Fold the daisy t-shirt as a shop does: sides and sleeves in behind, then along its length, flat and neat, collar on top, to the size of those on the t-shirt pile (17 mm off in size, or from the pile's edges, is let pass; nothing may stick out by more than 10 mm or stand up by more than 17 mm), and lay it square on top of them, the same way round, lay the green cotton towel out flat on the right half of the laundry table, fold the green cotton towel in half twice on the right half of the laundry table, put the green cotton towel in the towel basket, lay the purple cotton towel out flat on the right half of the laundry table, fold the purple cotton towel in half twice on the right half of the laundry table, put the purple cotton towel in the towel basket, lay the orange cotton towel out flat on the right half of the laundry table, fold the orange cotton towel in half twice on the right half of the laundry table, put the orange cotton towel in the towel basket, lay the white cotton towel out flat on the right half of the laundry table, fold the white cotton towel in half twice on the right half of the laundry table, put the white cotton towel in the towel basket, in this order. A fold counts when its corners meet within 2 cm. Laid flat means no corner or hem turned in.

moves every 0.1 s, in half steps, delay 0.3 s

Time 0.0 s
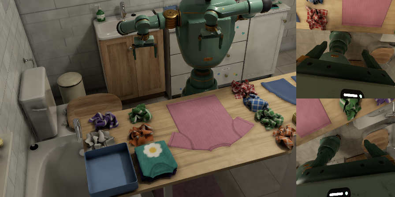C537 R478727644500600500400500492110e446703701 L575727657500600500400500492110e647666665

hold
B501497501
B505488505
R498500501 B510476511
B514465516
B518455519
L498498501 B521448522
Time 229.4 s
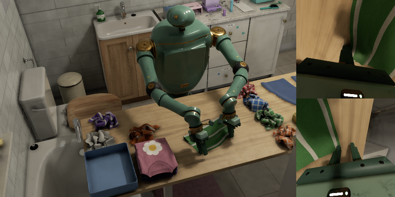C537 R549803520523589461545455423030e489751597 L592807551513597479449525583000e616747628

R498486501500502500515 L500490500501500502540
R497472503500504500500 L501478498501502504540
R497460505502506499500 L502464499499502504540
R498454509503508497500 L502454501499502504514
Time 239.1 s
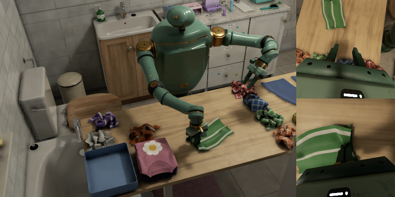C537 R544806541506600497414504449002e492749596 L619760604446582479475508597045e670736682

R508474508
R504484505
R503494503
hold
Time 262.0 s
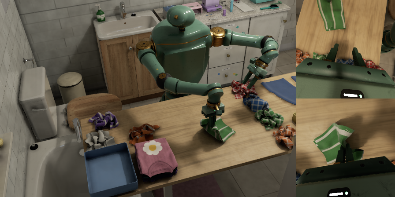C537 R563786553498600490406495465004e504738598 L619760604446582479475508597045e670736682

R511512509496506507500
R519508517494504508500
R524508518494502508500
R523510516496502507500
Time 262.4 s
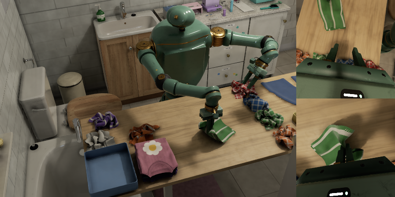C537 R561789551497599490404494471004e503739597 L619760604446582479475508597045e670737682

R521512515496502507500
R521512515496502507500
R521514517496500507500
R519518517495500505500
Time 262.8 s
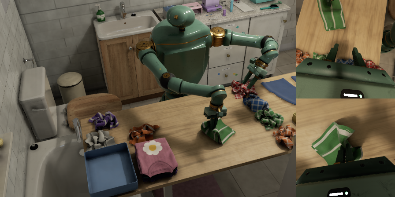C537 R566791555491599487404487473004e509739600 L619760604446582479475508597045e670736682

R517518516495500505500
R512514513497502505500
R509510510
R504504505499500502500
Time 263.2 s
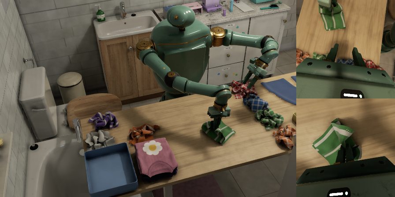C537 R570795558486598484405482474004e515740603 L619760604446582479475508597045e670736682

hold
R501498502500500500500
hold
hold
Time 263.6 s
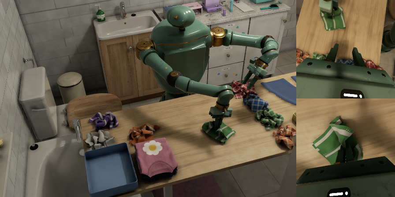C537 R572797560483597483406479475004e519741606 L619760604446582479475508597045e670736682

R505506509501494498500
R511512516501486496500
R516514518503482495500
R517512518504482493500
R519512517506482490500
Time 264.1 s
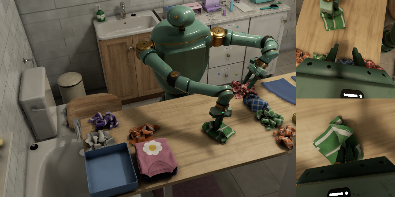C537 R573798561485597483406481472004e518742605 L619760604446582479475508597045e670736682

R517512516505482488500
R511508511
R503502503501496496500
hold
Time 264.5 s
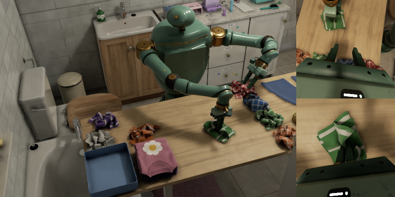C537 R577801564493599484410487459004e516745605 L619760604446582479475508597045e670737682

hold
R508498508503496495540e497494497
R516500514504494491540
R517498516505494488533
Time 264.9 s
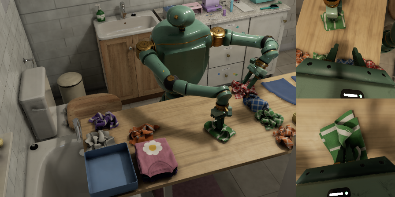C537 R578802565497599485411490456004e514746604 L619760604446582479475508597045e670737682

R517496516505494488500
R516496514505494488500
R517498516503494489500
R517500518503494489500
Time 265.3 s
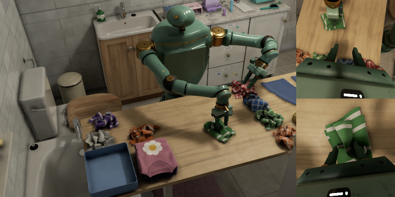C537 R581802568504599488412497452055e513746603 L619760604446582479475508597045e670737682

R520502519503496489500
R519500517504496491500
R521500517502494491500
R522498519502494491500
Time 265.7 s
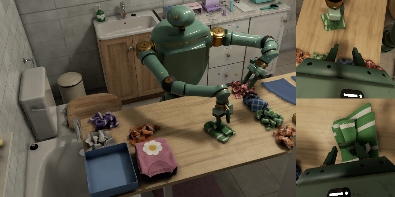C537 R585802571512599491415506448054e511748603 L619760604446582479475508597045e670737682

R519498517502496491500
R511498511
R503500503501500498500
R501500502
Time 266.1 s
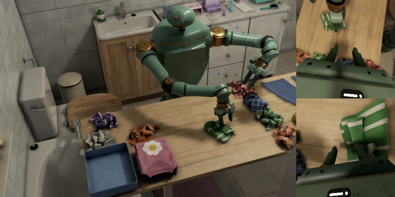C537 R590802574519598493417512445055e511749603 L619760604446582479475508597045e670737682

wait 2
R500498500
hold
R500498500500500500479
R498488501
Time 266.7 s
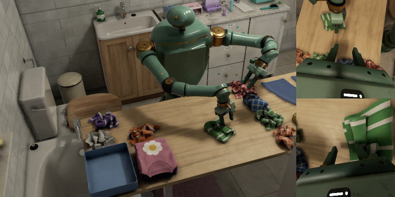C537 R591802575521598494418514445055e511750603 L619760604446582479475508597045e670736682

R500476500499502498500
R501462498497506497500
R501454496496510495500
R495462481498512492500
R485476463497512490500
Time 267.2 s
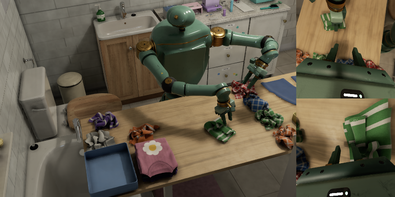C537 R591800575521597493417514446034e511749603 L619760604446582479475508597045e670737682

R480488452497510490500
R478494452497510490500
R485500452497510490500
R494504450495510491500
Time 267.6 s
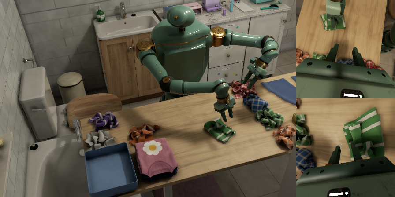C537 R590792571526596489414518452034e508746601 L619760604446582479475508597045e670736682

R499510461495510491500
R504512476496508493500
R503508489
hold
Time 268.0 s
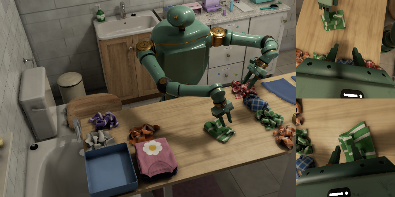C537 R586792560531594485412522458034e505747600 L619760604446582479475508597045e670737682

hold
hold
R500506500499500498500
R501512498
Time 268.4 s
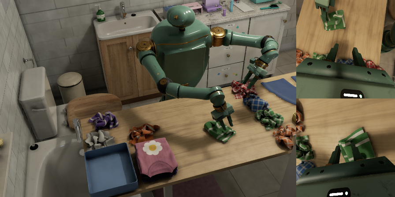C537 R587794557533593482411524461034e505748600 L619760604446582479475508597045e670736682

R503518495
R505520495
R505522495
R503522495
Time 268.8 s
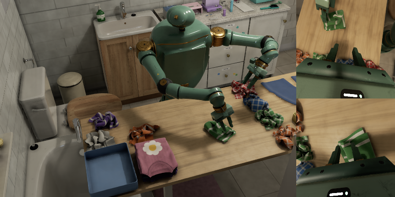C537 R587796556534592482412525461034e505749600 L619760604446582479475508597045e670737682

R503516497
R501510498
R500504500
hold
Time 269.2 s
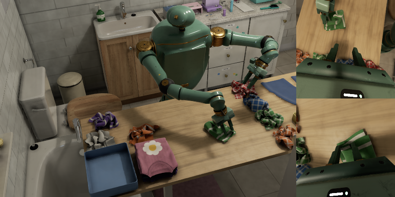C537 R588801555534592482412525461034e507750602 L619760604446582479475508597045e670736682

hold
hold
R502500499500500500495
R504500499
R504500501500500500495
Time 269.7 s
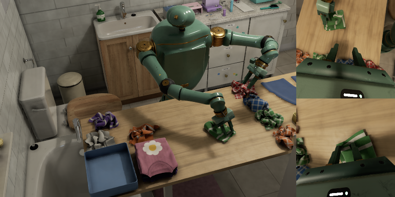C537 R588802555534592482412525461034e508751602 L619760604446582479475508597045e670736682

R505500503
R505500503500500500495
R505500503
R503500503500500500495
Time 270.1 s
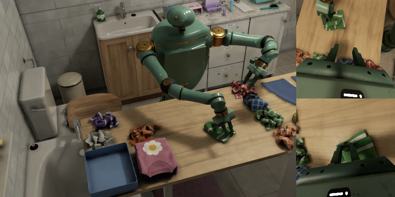C537 R589802554534592482412525461024e509751603 L619760604446582479475508597045e670736682

R502500501
R502500501500500500496
hold
R504498501498500501497
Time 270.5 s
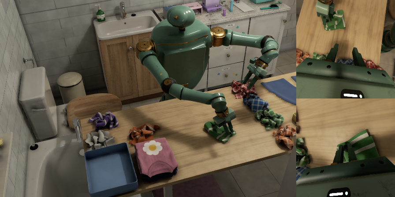C537 R590802555534592483412525461014e510750603 L619760604446582479475508597045e670736682

R504500501
R502500501500500500497
hold
hold
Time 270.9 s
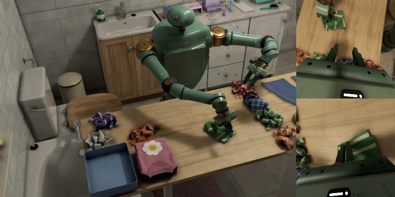C537 R591803555534592482412525460005e511750604 L619760604446582479475508597045e670737682

hold
hold
R499500502500500500505
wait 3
R500500500
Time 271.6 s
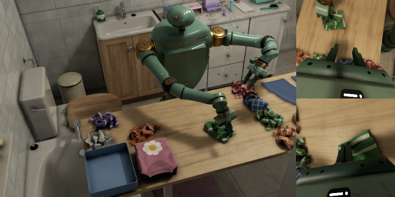C537 R591803555534592482412525461002e512750604 L619760604446582479475508597045e670737682

hold
hold
R492488500498496499490
R481476499495492497500
R470460498493488496500
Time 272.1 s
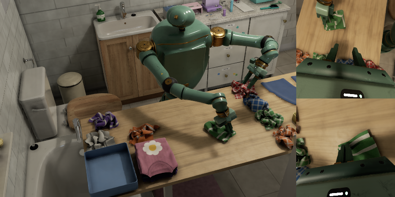C537 R591803555534592482412525461002e512750604 L619760604446582479475508597045e670737682

R466448497492484494500
R462442496492484494500e439486475
R461442494493484496500e442482479
R460440497493484496500e443482483
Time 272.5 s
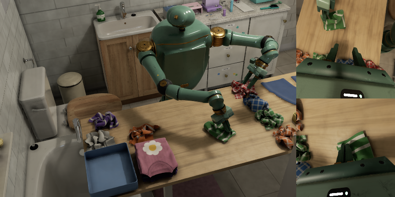C537 R587796554537591480415525454002e505751601 L619760604446582479475508597045e670737682

R458438499492482494500
R457438502488478493500
R455440504485474492500
R455438504485470490500
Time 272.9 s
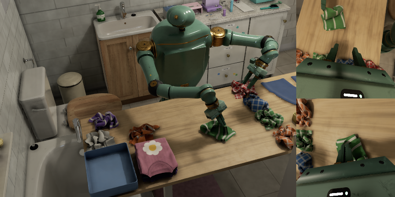C537 R578784554543588480422525443002e492748596 L619760604446582479475508597045e670736682

R454434507485470490500
R455432509485472492500
R455434510485472492500
R455436509485472492500
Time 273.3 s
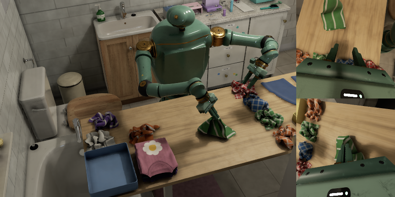C537 R568770555554582479438522424002e475746594 L619760604446582479475508597045e670736682

R455434509485474492500
R460434511485474492500
R464436514487474491500
R465438516487474491500
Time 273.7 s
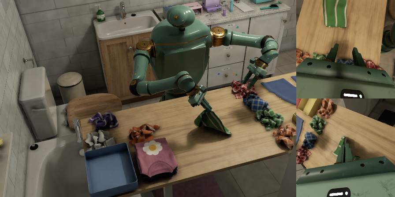C537 R559758556561577481453516413002e466744595 L619760604446582479475508597045e670736682

R466440518487476491500
R468442519488478493500
R470442519490478493500
R470444521488478493500
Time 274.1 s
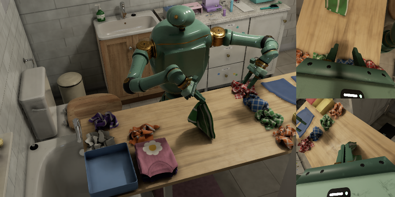C537 R551745559569571486471509405002e458741596 L619760604446582479475508597045e670736682

R469444521488478493500
R470442525488476493500
R470440527487474491500
R474442526487476491500
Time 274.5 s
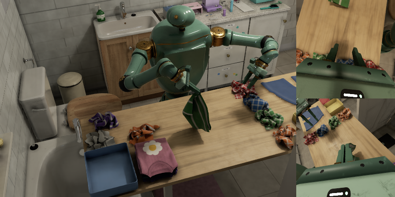C537 R545733563574566491487501401002e452738597 L619760604446582479475508597045e670736682

R477446521488478493500
R482452517490482494500
R485458514493486496500
R485460514495488495500
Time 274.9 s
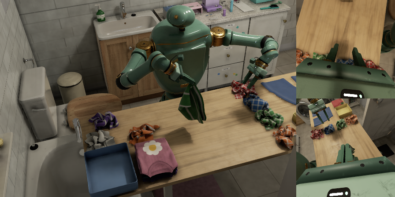C537 R539721569579561498504492400002e449735598 L619760604446582479475508597045e670736682

R485458514493488496500
R488456516493486496500
R490456515493486496500
R493466510493488496500
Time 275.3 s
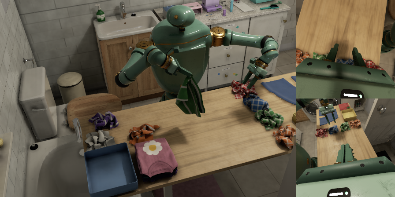C537 R535711571581558503514486402002e448731598 L619760604446582479475508597045e670736682

R494476508495490497500
R495486505498494499500
R499494502
hold
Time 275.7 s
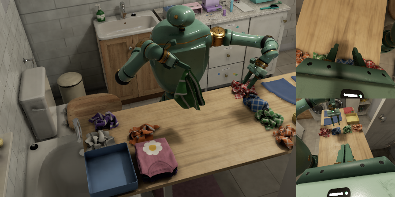C537 R534704574582556508523480405002e448727598 L619760604446582479475508597045e670736682

hold
hold
hold
hold
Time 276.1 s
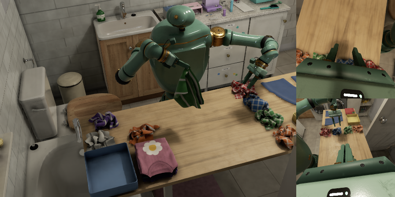C537 R533702574582556509524479405002e449726598 L619760604446582479475508597045e670736682

hold
hold
hold
hold
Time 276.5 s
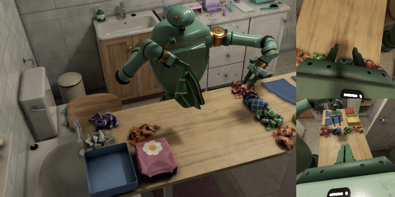C537 R533703574582556509524479405002e449726598 L619760604446582479475508597045e670736682

hold
hold
hold
hold
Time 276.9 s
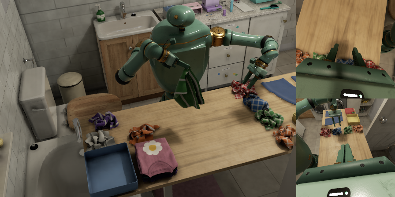C537 R533703574582556509524479405002e449726598 L619760604446582479475508597045e670736682

hold
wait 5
R499500502500496500500 L488498495500502506500
R497500505 L478496489501506512500
R498500507498494501500 L467494484501510518500
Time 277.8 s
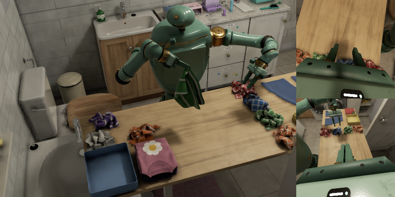C537 R533703574582556509524479405002e449726598 L619760604446582479475508597045e670736682

R496500507498492501500 L457492479502512520500
R496500509500492500500 L454492476502512522500
R498500509500492500500 L451492474501512525500
R499500511500492500500 L453492472501512525500
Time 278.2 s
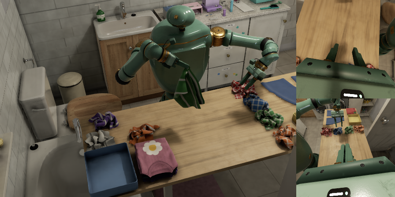C537 R533703575582556511527479406002e449726598 L614759602437576483480505598045e668738678

R499500511500492500500 L455492471501514525500
R497500511500492500500 L455492471501514525500
R497500511500492500500 L455492473500512523500
R498500509500492500500 L456492475502512522500
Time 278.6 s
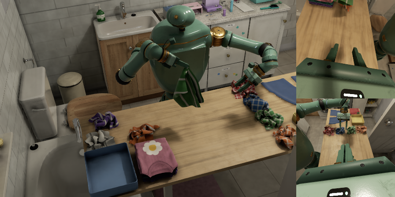C537 R533703577581556516533479408002e449726598 L603758596424564491489501599045e664742669

R498500509500492500500 L456492475503512524500
R498502509500492500500 L455492473501512525500
R498500509500492500500 L455492471500512523500
R497500511500492500500 L455492471500514523500e442538450
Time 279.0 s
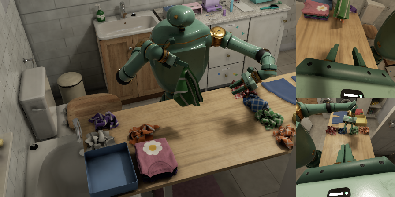C537 R532703579580556521538479410002e450726597 L594756590413550500499498600045e658746659

R496500509500492500500 L455494473500512523500e430552449
R498500509500492500500 L453496474503512524500e423550453
R499498511500492500500 L454494476503512524500e419540454
R499500511500492500500 L452494476503512524500e413532456
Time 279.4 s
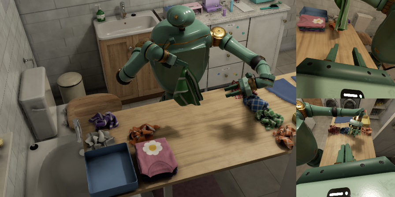C537 R532704581579556525543479412002e450726597 L584755584406534510510498600045e648752649

R498500509500492500500 L454494477502512522500e413520458
R498500509500494500500 L464494481500510516500e428506466
R500500506500496500500 L476496488501506512500e448500477
L488496495e472498489
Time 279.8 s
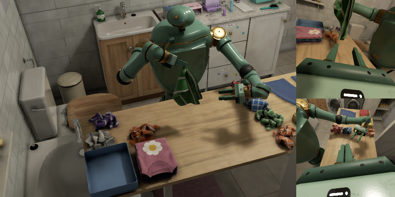C537 R532704582577556529548479415002e451726597 L574754578403516519519498598045e631761639

L496498499e493500496
R499498502 L500498500500500500500
hold
hold
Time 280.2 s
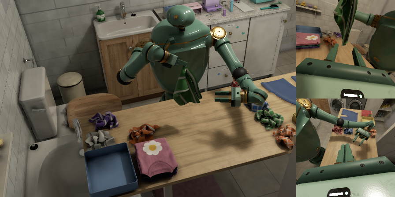C537 R532704583576556531550479416002e451726597 L570753576403509523523499597045e619761634

hold
R501500502
hold
R501500504
R501498504
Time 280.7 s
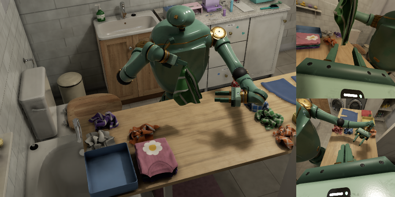C537 R531704583576556531550479416002e451726597 L570753576403508523523499597045e619761634

R501498502
hold
hold
hold
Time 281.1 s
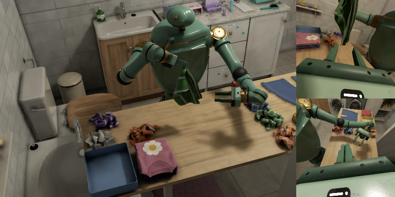C537 R532704583576556531550479416002e451726597 L570753576403508523523499597045e619761634

hold
hold
hold
hold
hold
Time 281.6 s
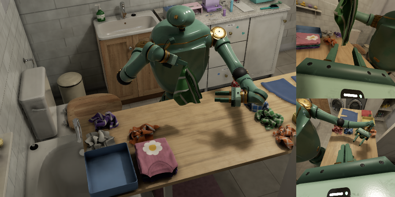C537 R532704583576556531550479416002e451726597 L570753576403508523523499597045e619761634

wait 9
L493502504498498501495
L484504509
L477504515500496500495
L473504516500494500500
L471504516500494500495
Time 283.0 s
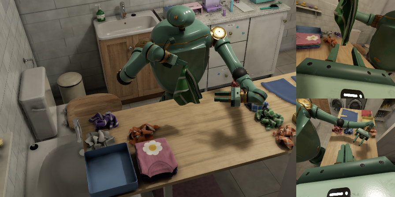C537 R532704583576556531550479416002e451726597 L569753576403508523523500597040e619762634

L473502514500496500500
L472502512500496500496
L472502510500496500500
L472502510
